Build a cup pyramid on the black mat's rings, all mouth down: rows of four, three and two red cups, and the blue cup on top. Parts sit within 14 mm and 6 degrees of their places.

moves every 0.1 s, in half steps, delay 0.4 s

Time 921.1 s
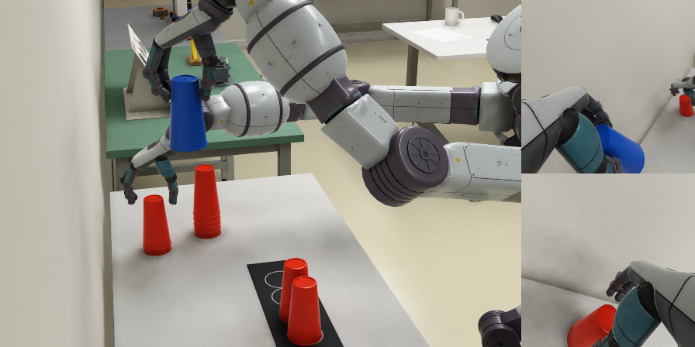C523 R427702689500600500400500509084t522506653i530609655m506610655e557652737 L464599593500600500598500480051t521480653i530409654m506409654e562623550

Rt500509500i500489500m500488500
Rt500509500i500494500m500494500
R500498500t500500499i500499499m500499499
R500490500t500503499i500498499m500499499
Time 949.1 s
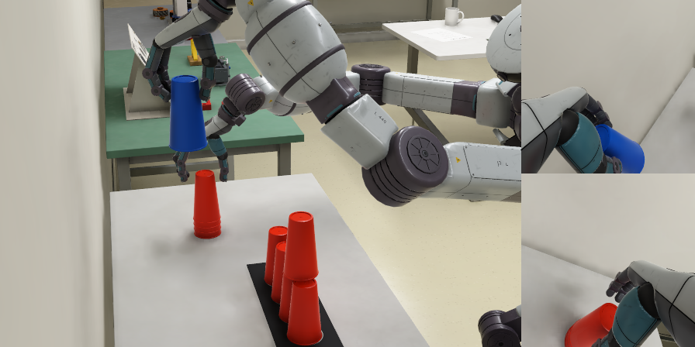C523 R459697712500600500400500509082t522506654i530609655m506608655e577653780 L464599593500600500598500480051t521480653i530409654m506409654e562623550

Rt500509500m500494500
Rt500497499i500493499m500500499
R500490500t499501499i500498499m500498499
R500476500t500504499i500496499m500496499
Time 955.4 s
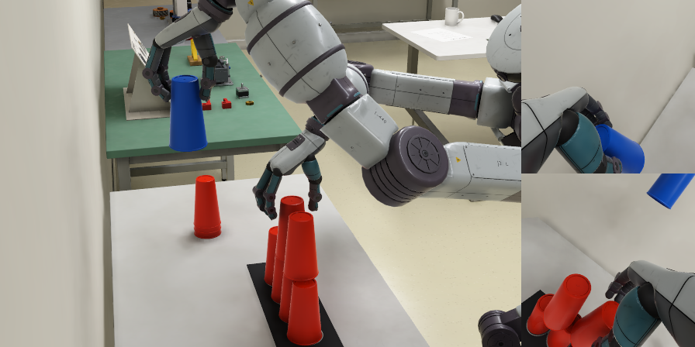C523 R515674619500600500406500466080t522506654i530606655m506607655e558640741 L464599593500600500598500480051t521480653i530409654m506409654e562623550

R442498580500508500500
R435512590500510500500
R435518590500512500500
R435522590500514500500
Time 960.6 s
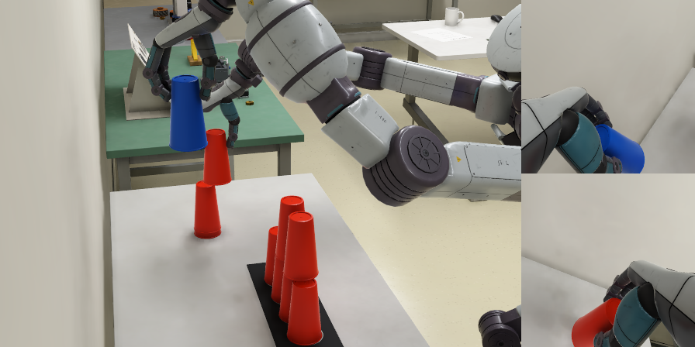C523 R470667697499600500400499502051t521518653i530589654m506590654e575640777 L464599593500600500598500480051t521480653i530409654m506409654e562622550

R564510409499480497500
R564510409498482499500
R563508411498482499500
R564508409501484498500
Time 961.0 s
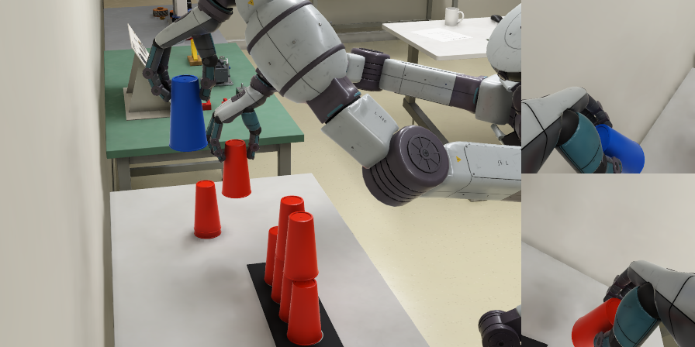C523 R483667678499600501401499488051t521518653i530589654m506590654e574640775 L464599593500600500598500480051t521480653i530409654m506409654e562622550

R561508410501486498500
R557508417498488499500t501506500
R549506431498490499500
R535504453e488490475
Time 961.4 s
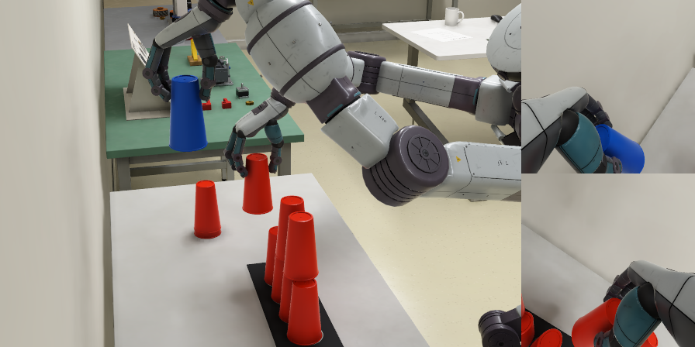C523 R497669659500600500403500475051t521518653i530589654m506590654e570641769 L464599593500600500598500480051t521480653i530409654m506409654e562622550

R521502470500496500500e493492484
R509502487
hold
R500498500498500499500
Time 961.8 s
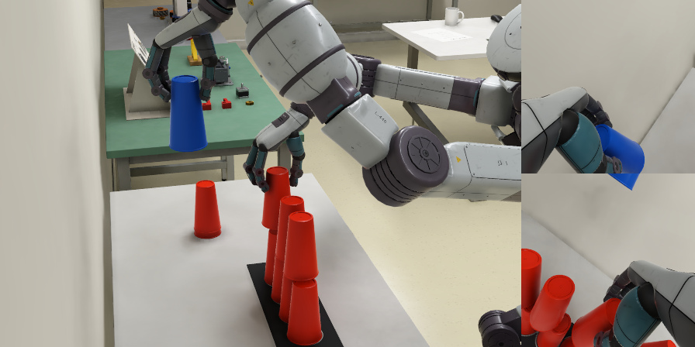C523 R509671643500600501406500467051t522518653i530589654m506590654e566641761 L464599593500600500598500480051t521480653i530409654m506409654e562622550

hold
R500502500
R499508497
R500516496
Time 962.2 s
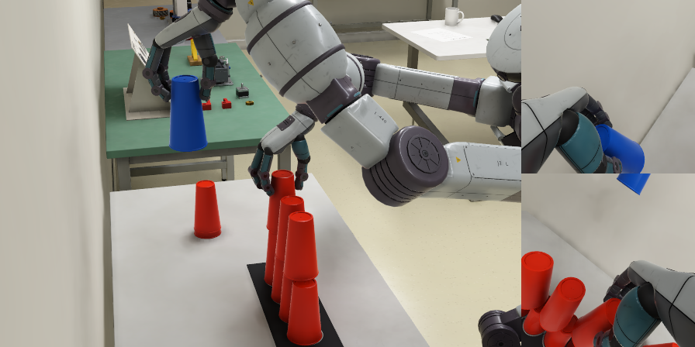C523 R511671640500600501406500466051t522518653i530589654m506590654e565640759 L464599593500600500598500480051t521480653i530409654m506409654e562623550

R502522492
R504524493
R503520495
R502516496
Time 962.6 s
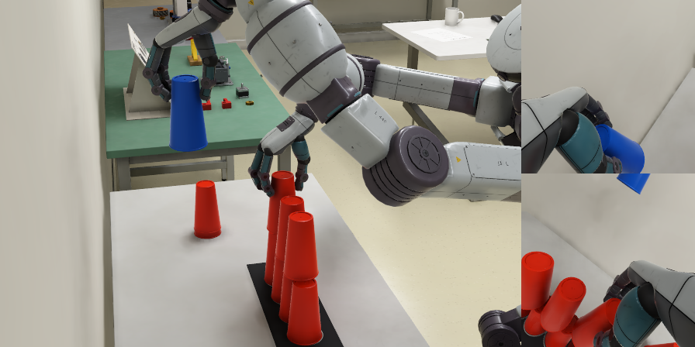C523 R511672640500600500406500466051t522518653i530589654m506590654e565640759 L464599593500600500598500480051t521480653i530409654m506409654e562623550

R501514498
R500510500
R500506500
hold
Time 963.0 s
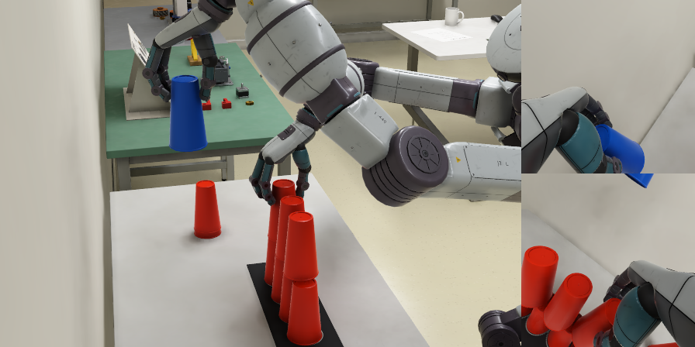C523 R511677639500600500406500466051t522518653i530589654m506590654e564643758 L464599593500600500598500480051t521480653i530409654m506409654e562623550

hold
hold
R500502500t501505500
Rt500502500i500499500m500499500
Rt500499500i500501500m500501500
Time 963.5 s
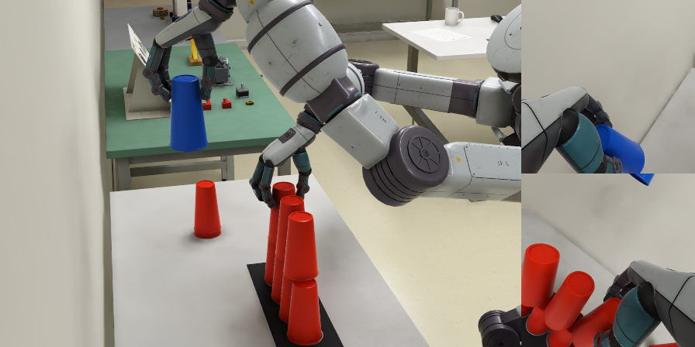C523 R511678639500600500406500466051t522518653i530589654m506590654e564644758 L464599593500600500598500480051t521480653i530409654m506409654e562623550

hold
Rt500499500i500501500m500501500
Rt500499500i500501500m500501500
R500498500t500497500i500503500m500503500
R500494500t500494500i500508500m500508500
R500484500t500492500i500512500m500512500
R500472500t500491500i500514500m500513500
R500452500t500490500i500513500m500513500
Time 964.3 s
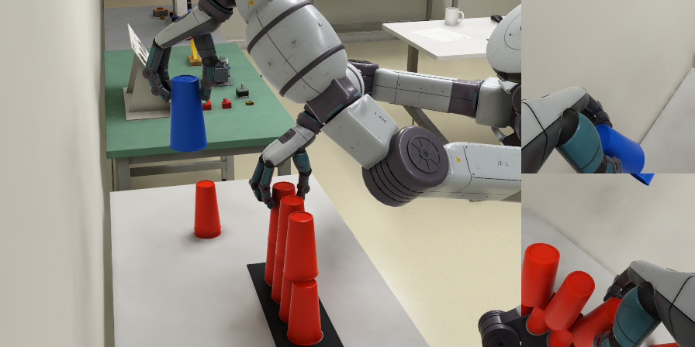C523 R511678639500600500406500466054t522516653i530591655m506591654e564644758 L464599593500600500598500480051t521480653i530409654m506409654e562623550

R499436502t500490500i500512500m500512500
R491440511t500489500i500511500m500512500
R481456526500504500500t500492500i500509500m500509500
R465482551501506498500t500496500
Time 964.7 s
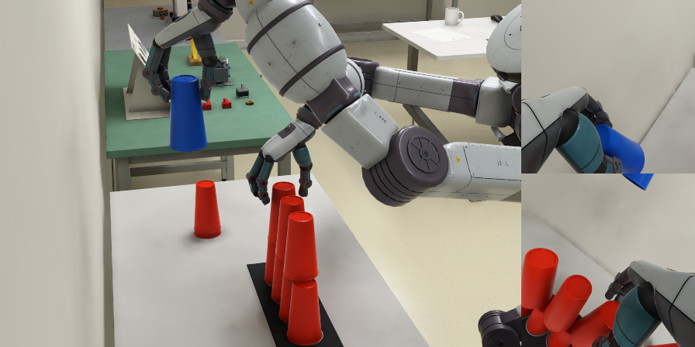C523 R511674639500600500406500466077t522508653i530605655m506604654e564642758 L464599593500600500598500480051t521480653i530409654m506409654e562623550

R452504571501510498500t499500500
R443522583500512500500t500502500
R439530585499514502500
R441534586500514500500
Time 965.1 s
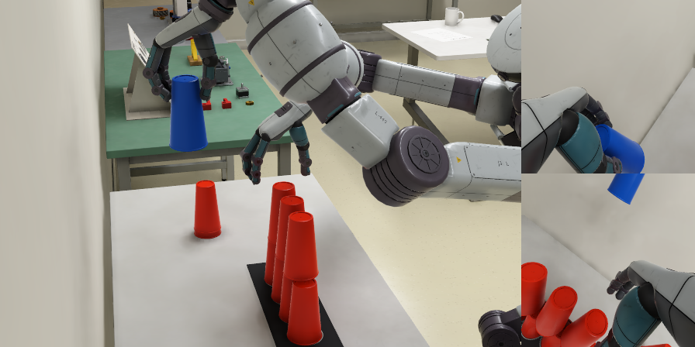C523 R508663642500600500405500468102t522495653i530618655m506618654e565636758 L464599593500600500598500480051t521480653i530409654m506409654e562623550

R442536585500516500500
R443536583500518500500
R442538585500518500500
R443538583501518503500
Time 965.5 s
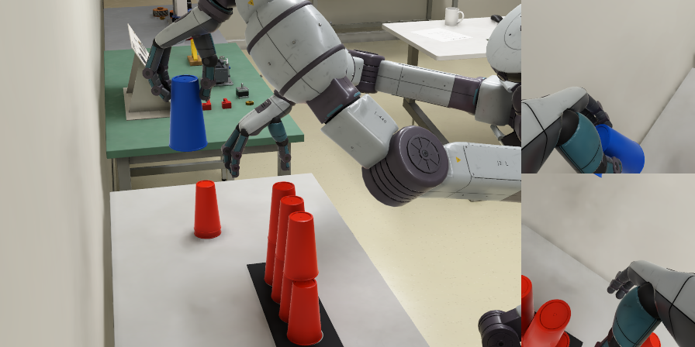C523 R496668660500600500403500476102t521497653i530619655m506619654e569639767 L464599593500600500598500480051t521480653i530409654m506409654e562623550

R442540585501518503500
R443540583502516501500
R443538583500516500500
R441538582499514502500
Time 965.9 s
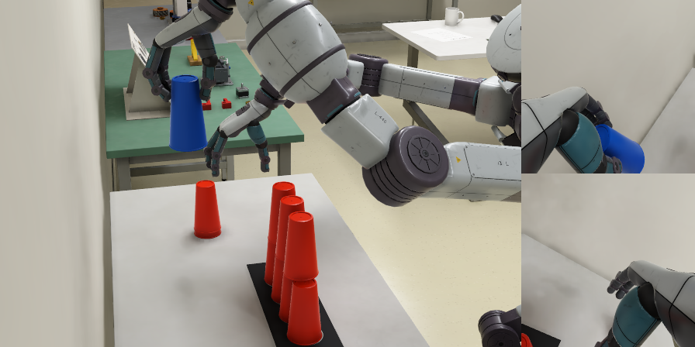C523 R484675677501600500401501489102t522497653i530619655m506619654e573644774 L464599593500600500598500480051t521480653i530409654m506409654e562623550

R443538583501514503500
R450534575502512501500
R455528564502508501500
R468520546
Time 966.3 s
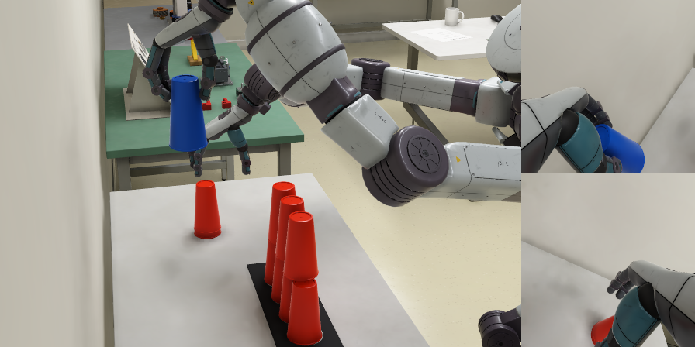C523 R471684695501600499400501501102t522497653i530619655m506619654e575648778 L464599593500600500598500480051t521480653i530409654m506409654e562623550

R480512528501502503500
R491506511
R498502504
hold
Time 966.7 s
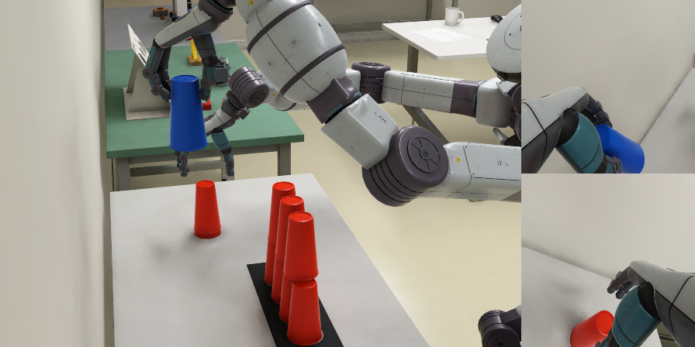C523 R461691710501600500400501508102t521497653i530619655m505619654e576651779 L464599593500600500598500480051t521480653i530409654m506409654e562623550

hold
R501514498500502500500t500503500i500497500m500496500e500500500
R500532500t500506500i500494500m500493500e500508500
R500550500t500509500i500491500m500490500e502520501
R499560502t500510500i500489500m500489500e502528501
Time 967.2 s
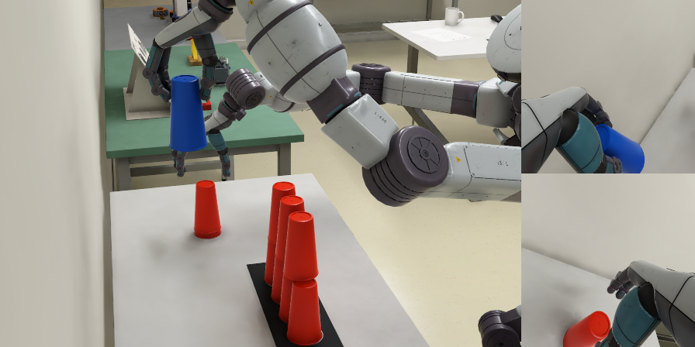C523 R459692712500600500400500509102t522497653i530619655m506619654e577652780 L464599593500600500598500480051t521480653i530409654m506409654e562623550

R500558500t500511500i500489500m500489500e502526501
R500550500t500510500i500489500m500489500e502522501
R500530500t500510500i500489500m500489500e502512501
R500518500t500509500i500489500m500489500
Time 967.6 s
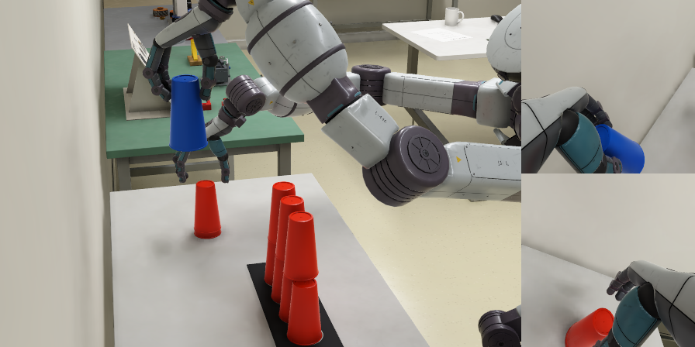C523 R459698712500600500400500509090t522503654i530613655m506613654e577654780 L464599593500600500598500480051t521480653i530409654m506409654e562623550

Rt500509500i500489500m500489500
Rt500509500i500495500m500495500
R500500500t500498500i500499500m500499500
R500500500t500502499i500498499
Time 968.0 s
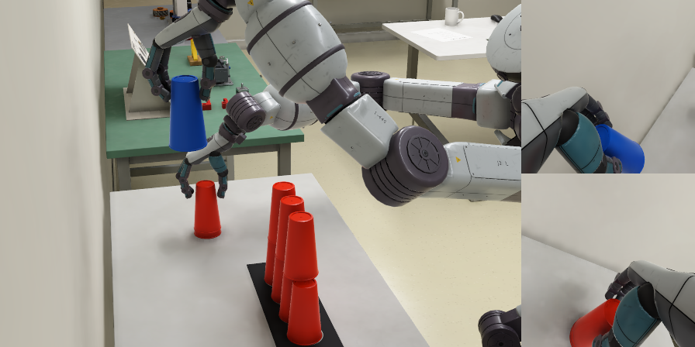C523 R459708712500600500400500509064t522515654i530599655m506599654e577659780 L464599593500600500598500480051t521480653i530409654m506409654e562623550

R500488500t500503499i500497499m500498499
R500472500t500507499i500495499m500497499
R500446500
R500424500
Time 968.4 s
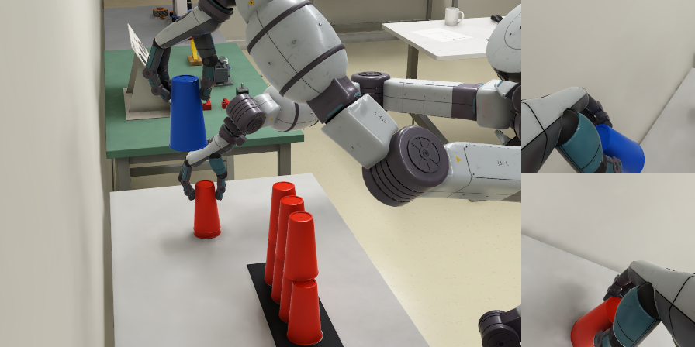C523 R459709712500600500400500509053t522519654i530592655m506592655e577659780 L464599593500600500598500480051t521480653i530409654m506409654e562623550

R500402500
R501390498
R501386498500498500500
R505388496
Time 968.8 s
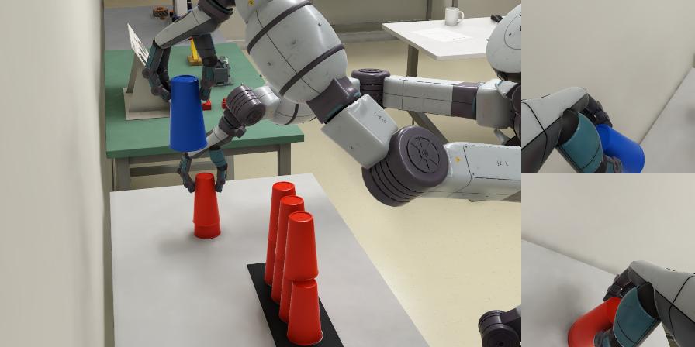C523 R459701712500600500400500509051t522520653i530591654m505591654e577656780 L464599593500600500598500480051t521480653i530409654m506409654e562623550

R513394480500496500500
R524400461500494500500
R536414442501492498500
R545426431501490498500
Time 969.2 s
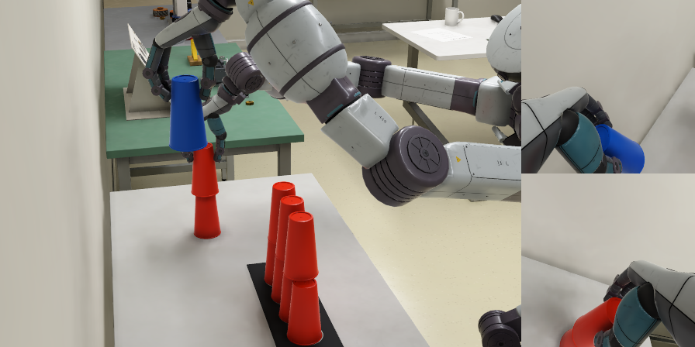C523 R459678712500600500400500509051t521520653i530591654m505591654e576647779 L464599593500600500598500480051t521480653i530409654m506409654e562623550

R551440421500490500500
R553448415500490500500
R557460413501488498500
R557464413501488498500
